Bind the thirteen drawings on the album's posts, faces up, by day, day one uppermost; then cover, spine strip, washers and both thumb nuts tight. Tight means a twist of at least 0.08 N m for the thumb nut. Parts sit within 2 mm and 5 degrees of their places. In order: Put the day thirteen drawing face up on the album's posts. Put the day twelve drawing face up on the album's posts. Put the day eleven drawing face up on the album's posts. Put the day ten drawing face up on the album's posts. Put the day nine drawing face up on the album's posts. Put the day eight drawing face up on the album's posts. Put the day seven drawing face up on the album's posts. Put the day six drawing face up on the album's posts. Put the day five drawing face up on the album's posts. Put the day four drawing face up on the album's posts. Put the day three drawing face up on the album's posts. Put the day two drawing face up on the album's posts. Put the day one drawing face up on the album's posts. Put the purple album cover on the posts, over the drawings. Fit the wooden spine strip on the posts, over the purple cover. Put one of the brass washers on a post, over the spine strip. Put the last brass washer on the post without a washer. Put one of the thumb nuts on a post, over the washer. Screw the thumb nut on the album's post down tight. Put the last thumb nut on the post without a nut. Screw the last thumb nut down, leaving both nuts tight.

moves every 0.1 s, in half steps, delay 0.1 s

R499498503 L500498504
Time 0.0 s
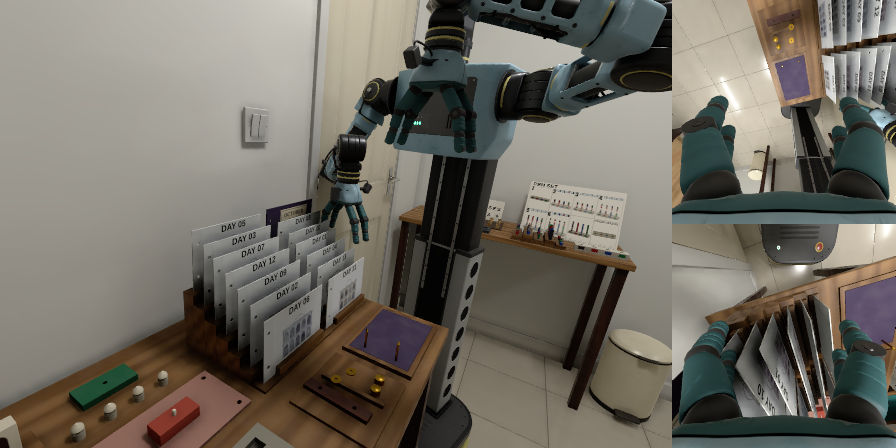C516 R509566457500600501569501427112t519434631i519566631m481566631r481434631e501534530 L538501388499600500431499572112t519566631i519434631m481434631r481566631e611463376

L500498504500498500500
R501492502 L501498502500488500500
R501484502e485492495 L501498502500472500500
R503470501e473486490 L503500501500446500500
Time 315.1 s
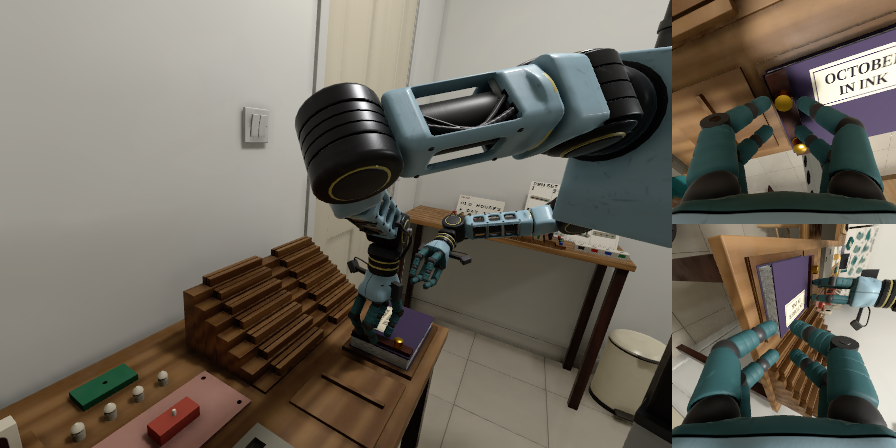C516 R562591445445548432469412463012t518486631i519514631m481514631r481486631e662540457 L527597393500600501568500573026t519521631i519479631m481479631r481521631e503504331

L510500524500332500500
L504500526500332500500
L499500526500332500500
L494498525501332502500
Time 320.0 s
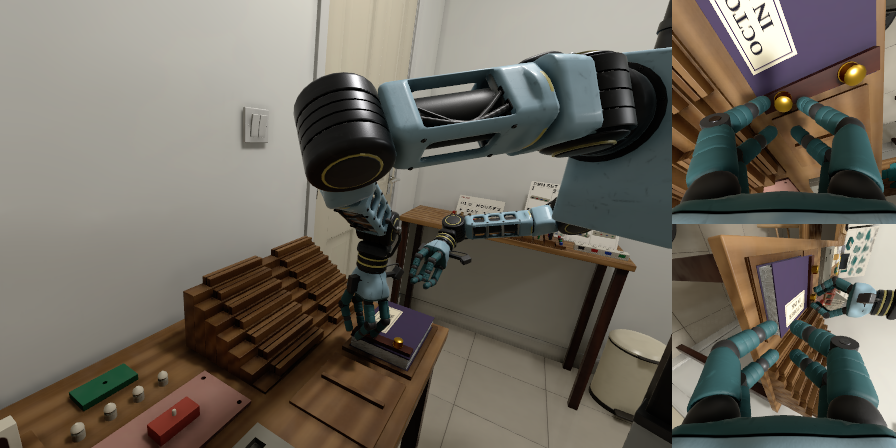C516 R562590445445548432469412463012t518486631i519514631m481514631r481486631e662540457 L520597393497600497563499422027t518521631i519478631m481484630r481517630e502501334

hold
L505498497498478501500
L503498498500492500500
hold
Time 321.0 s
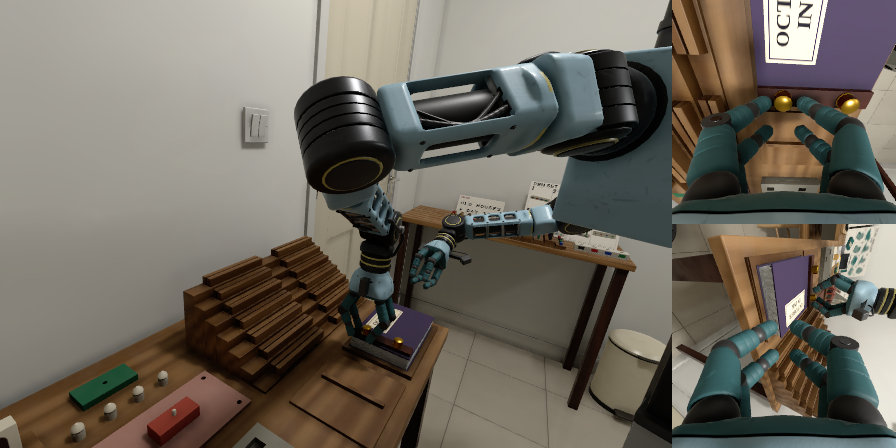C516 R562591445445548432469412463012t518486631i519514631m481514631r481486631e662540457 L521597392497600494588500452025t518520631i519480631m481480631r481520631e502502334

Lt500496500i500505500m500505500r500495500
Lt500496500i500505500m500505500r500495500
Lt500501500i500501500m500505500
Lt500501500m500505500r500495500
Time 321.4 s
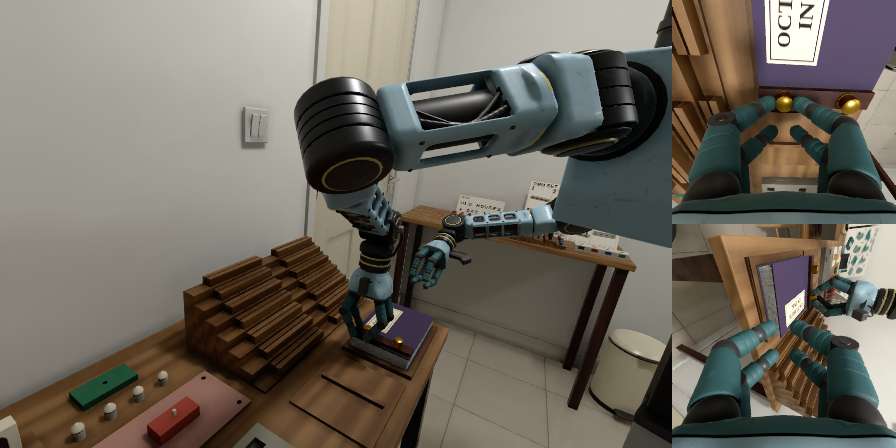C516 R562590445445548432469412463012t518486631i519514631m481514631r481486631e662540457 L521597392497600494588500452016t518516631i519484632m481486631r481514631e502502335

Li500500499m500505500r500495500
Lm500505500
Lm500505500r500495500
L502498499500504500500i500501500m500502500r500497500
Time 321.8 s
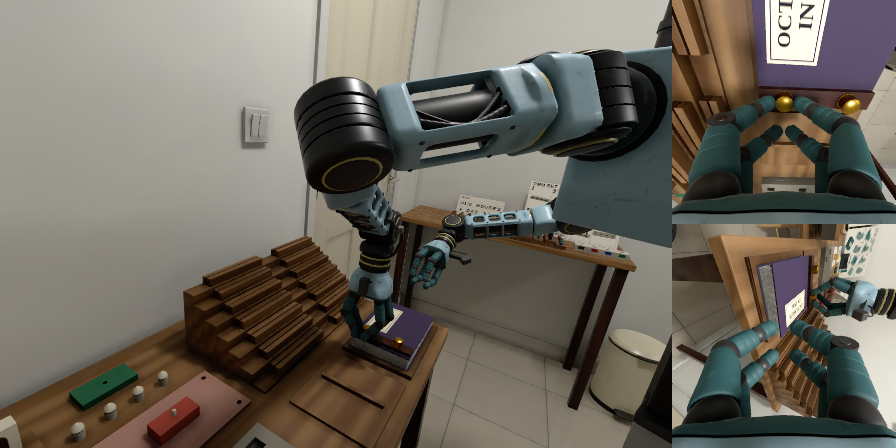C516 R562591445445548432469412463012t518486631i519514631m481514631r481486631e662540457 L521597392497600494588500452018t518517631i519483631m481492631r481509631e502502334

L500498500500520500500t500487495i500520492m500517491r500483491
L498498501500538500500t500475487i500536478m500533475r500468476
L498500504500554500500t500468480i500545464m500541461r500460462
L496500505500562500500t500470481i500544465m500540463r500461464
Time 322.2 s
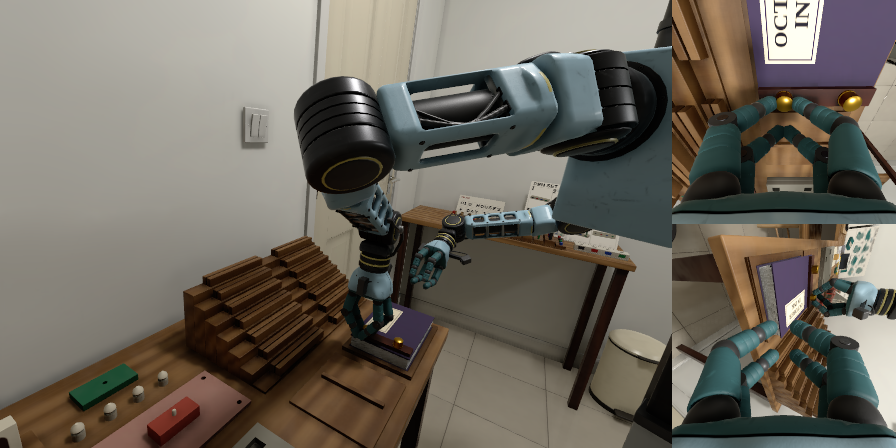C516 R562591445445548432469412463012t518486631i519514631m481514631r481486631e662540457 L521597392497600494584499445012t518514630i519486631m481495630r481505630e502502334

L494500506500566500500t500471482
L494500506500566500500
L497498506500566500500
L498498508498566501500
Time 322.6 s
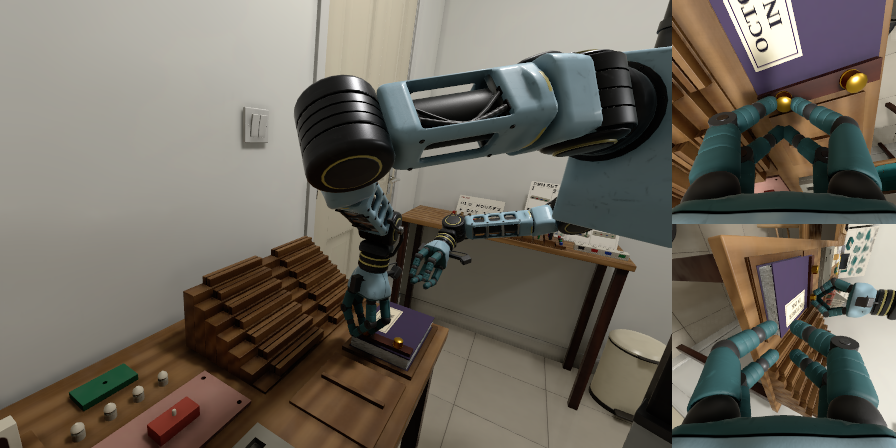C516 R562590445445548432469412463012t518486631i519514631m481514631r481486631e662540457 L520597393495600496561500421011t518513629i519486631m481495630r481504630e502501335

L498498508499566503500
L498498508501564502500
L503498498500494500500
hold
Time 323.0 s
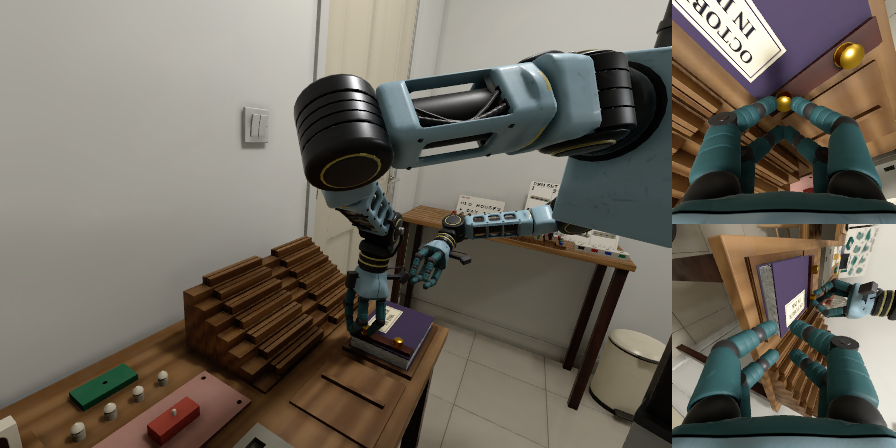C516 R562591445445548432469412463012t518486631i519514631m481514631r481486631e662540457 L519597395493600498530500405011t519514629i519486631m481495630r481504630e501501335

hold
hold
hold
L502500499500508500500
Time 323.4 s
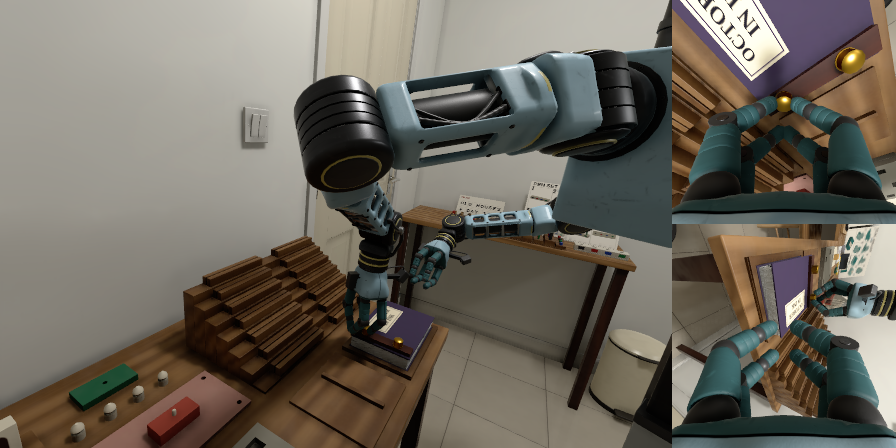C516 R562591445445548432469412463012t518486631i519514631m481514631r481486631e662540457 L520597394494600497540500408011t518513629i519486631m481495630r481504630e502502335

L501498502500520500500
L499498503500528500500
L500498504500530500500
L500498504500530500500
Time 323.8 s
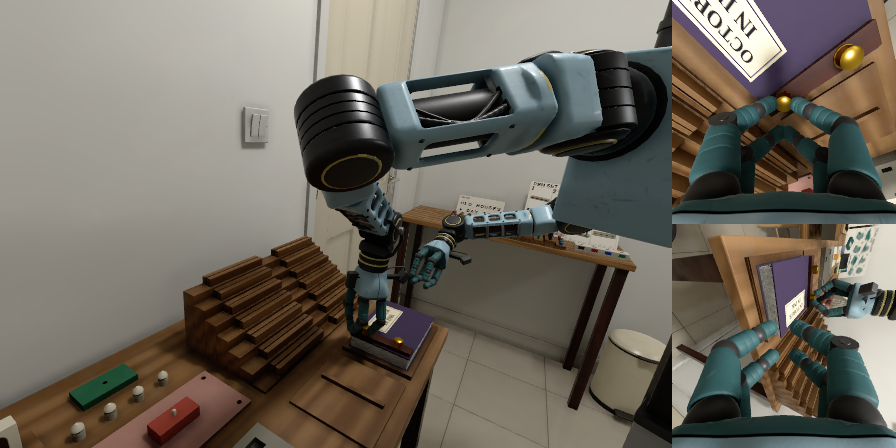C516 R562591445445548432469412463012t518486631i519514631m481514631r481486631e662540457 L519597395494600497534500406011t519513629i519486631m481495630r481504630e502501335

L500498504500528500500
L499498503500522500500
hold
Lt499472484i501544465
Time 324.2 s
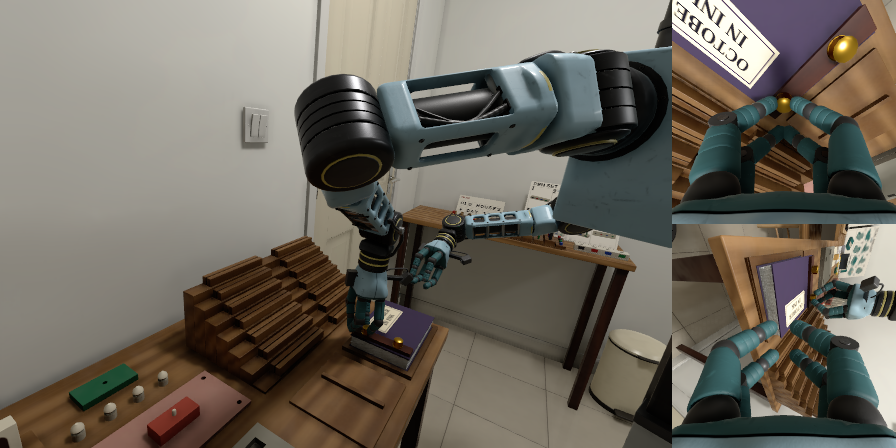C516 R562590445444548432469412463012t518486631i519514631m481514631r481486631e662540457 L520596395494600498520499402011t519513629i519486631m481495630r481504630e501501335

hold
L495506496t500475485i500535472
hold
hold
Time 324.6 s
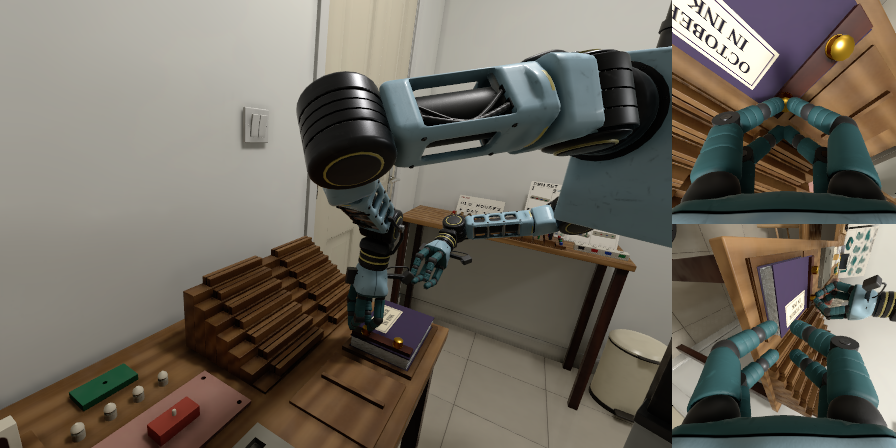C516 R563590445444548432469412463012t518486631i519514631m481514631r481486631e662540457 L520596396494600499517500401002t519510628i519492628m481495630r481504630e501501335

hold
hold
L499500498500500500500
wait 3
L502500499500500500500
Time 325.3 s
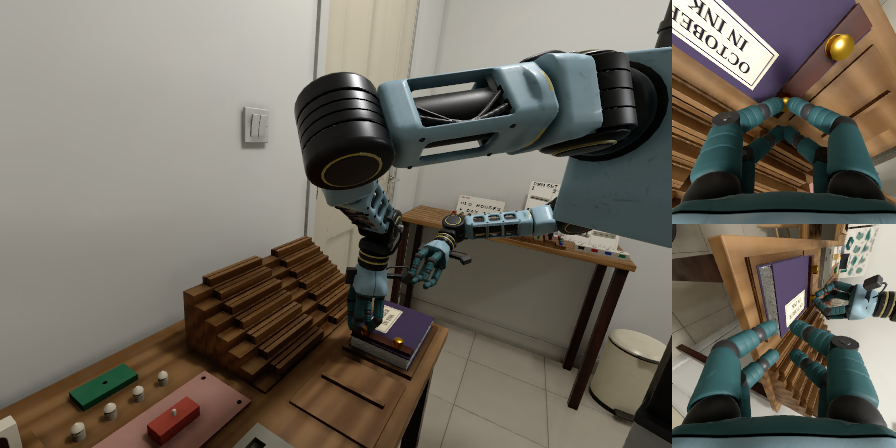C516 R562590445445548432469412463012t518486631i519514631m481514631r481486631e662540457 L520596396495600499516500401002t519510628i519492628m481495630r481504630e501501335

hold
Lt500474484i500535473
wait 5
Lt500478487i500530480m500534472r500467473
Lt500491496i500512494m500515492r500485492
Lt500501500i500499500m500499500r500501500
Lt500503500i500497500m500497500r500503500
Lt500505500i500495500m500495500r500505500
Lt500510502i500490502m500487500r500512500
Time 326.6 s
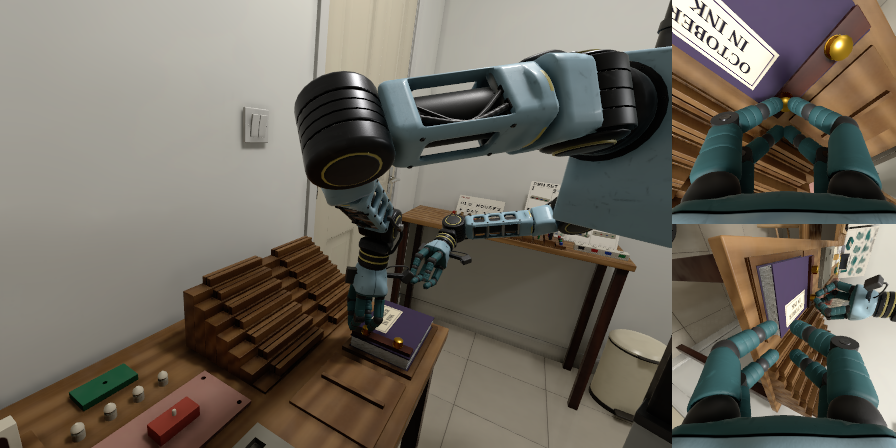C516 R562590445445548432469412463012t518486631i519514631m481514631r481486631e662540457 L520595396495600499516500401005t519512628i519491628m481493631r481507630e501501335

L502500499t500513503i500487503r500512501
Lt500512503i500487503m500490501r500510501
Lt500503502i500495502
Lt500497500m500497500r500503500
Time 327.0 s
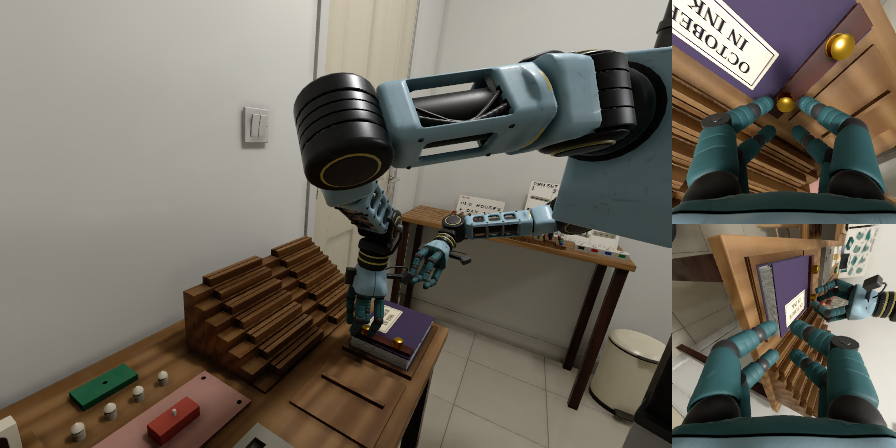C516 R562591445445548432469412463012t518486631i519514631m481514631r481486631e662540457 L520596396495600499516500401028t519524631i519480630m481482631r481518631e501501335

Lr500502500
L500502496499488503500m500499500
L499506494499476503500
L500506488499452503500
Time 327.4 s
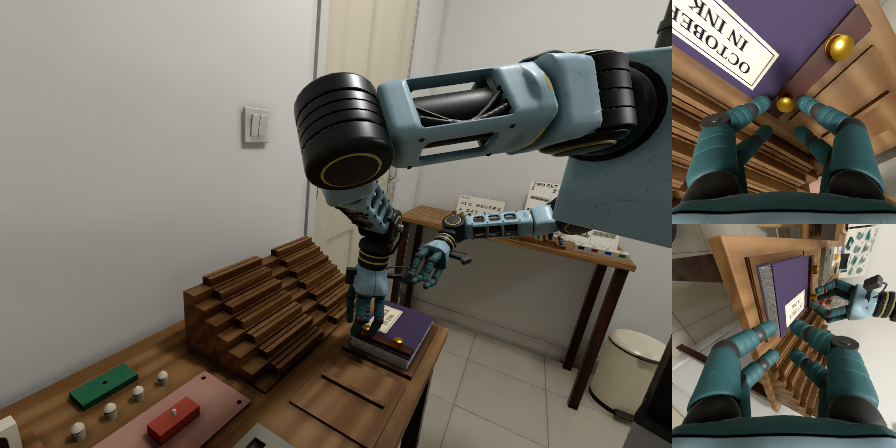C516 R562590445445548432469412463012t518486631i519514631m481514631r481486631e662540457 L520596396495600499517500402027t519522631i519478631m481479631r481521631e501501335

L505502485499428503500
L508498486499412503500
L512496488500406500500
L509498492500426500500
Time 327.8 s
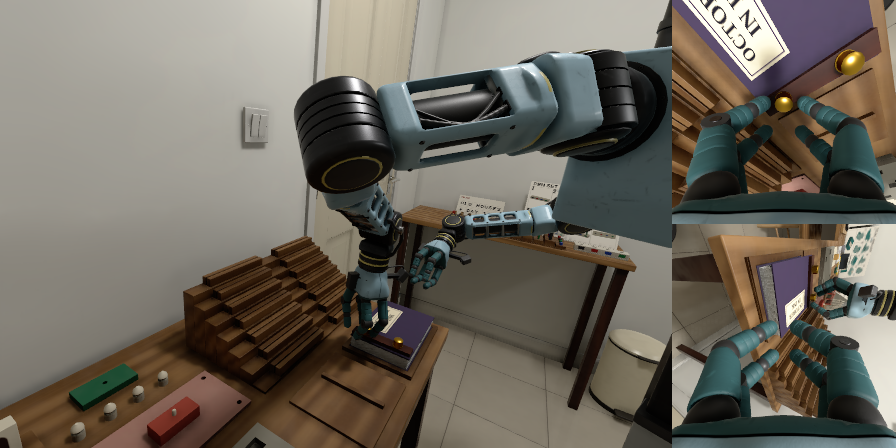C516 R562590445445548432469412463012t518486631i519514631m481514631r481486631e662540457 L520596394494600496547499412027t519521631i519478631m481479631r481521631e502502334

hold
hold
hold
hold
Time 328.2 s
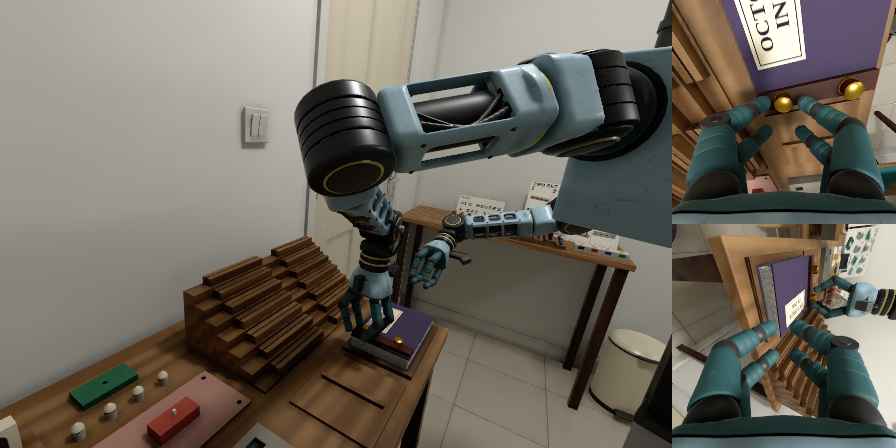C516 R562591445445548432469412463012t518486631i519514631m481514631r481486631e662540457 L521596393496600495572499431027t519521631i519478631m481479631r481521631e502503334

hold
L501500497
L500502496t500496501i500506500m500505500r500495500
hold
L501502497t500496500i500506500m500505500
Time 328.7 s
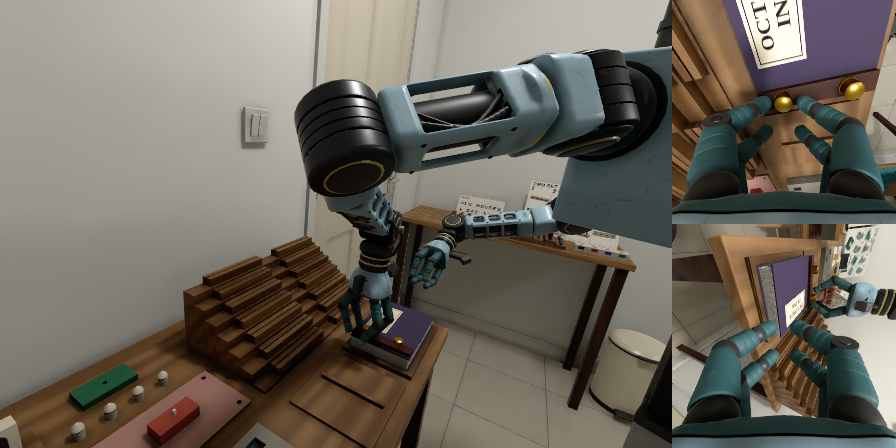C516 R562590445445548432469412463012t518486631i519514631m481514631r481486631e662540457 L521597393496600495573499432023t519520631i519481631m481481631r481519631e502503334

Lt500494500i500506500m500505500r500495500
Lt500494500i500501500m500505500r500495500
Li500500499m500505500
Lt499501499m500505500r500495500
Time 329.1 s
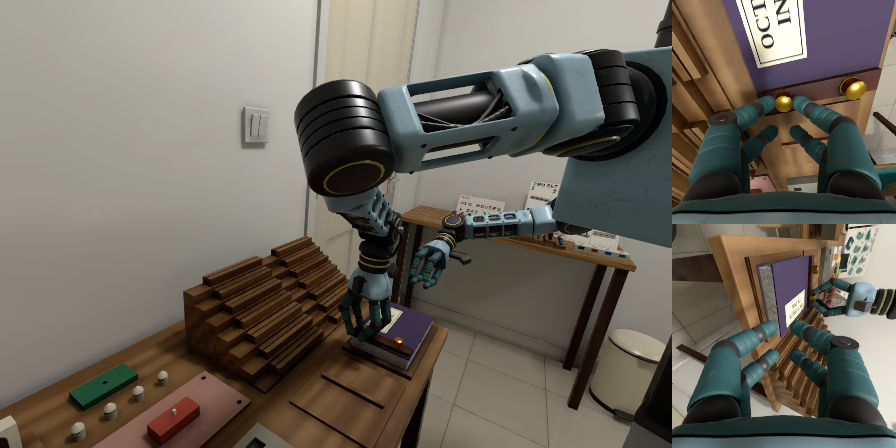C516 R562590445445548432469412463012t518486631i519514631m481514631r481486631e662540457 L520597393496600495573499432016t519515632i519483632m481486631r481514631e502503334

Lm500505500r500495500
Lm500505500
Lm500505500r500495500
L502498499500502500500m500505500r500495500
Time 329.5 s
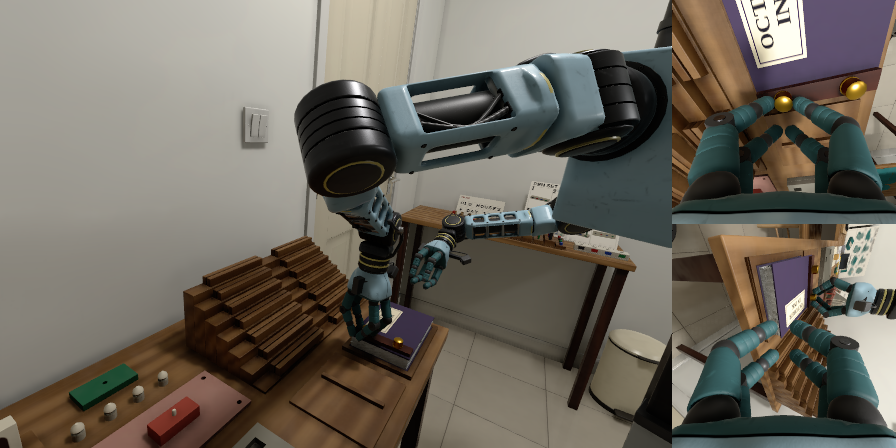C516 R562591445445548432469412463012t518486631i519514631m481514631r481486631e662540457 L520597393496600495573499431018t518517631i519483631m481492631r481509631e502503334

L501498502500514500500t500495499i500508498m500508497r500493497
L499498503500528500500t500483493i500527487m500525484r500476485
L499500505500538500500t500472484i500541472m500538467r500463468
L499498505500544500500t500470481i500544466m500540462r500460463
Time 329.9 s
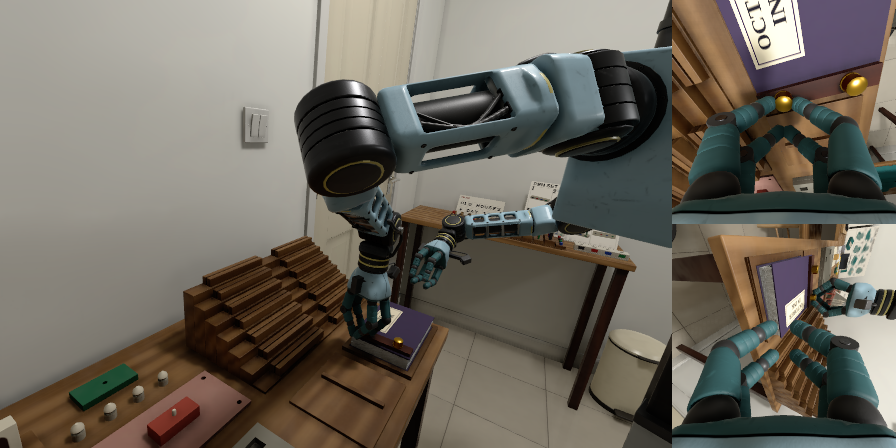C516 R562590445445548432469412463012t518486631i519514631m481514631r481486631e662540457 L520597393495600495567499426013t518514630i519485631m481495631r481505630e502503334

L501498506500548500500m500540462
L501498506501546502500
L501500506501534502500t500472483i500544466
L502500503
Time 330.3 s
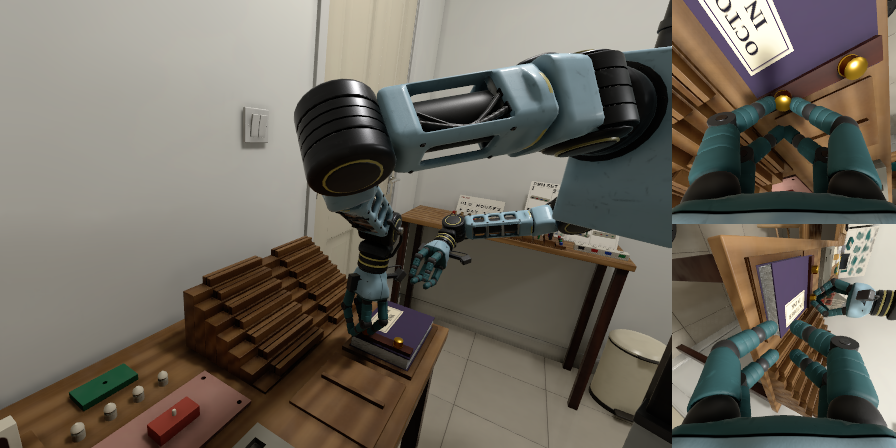C516 R562591445445548432469412463012t518486631i519514631m481514631r481486631e662540457 L520597394494600496547499412011t518512629i519485630m481496630r481505630e502502334

L503498501500500500500
hold
hold
hold
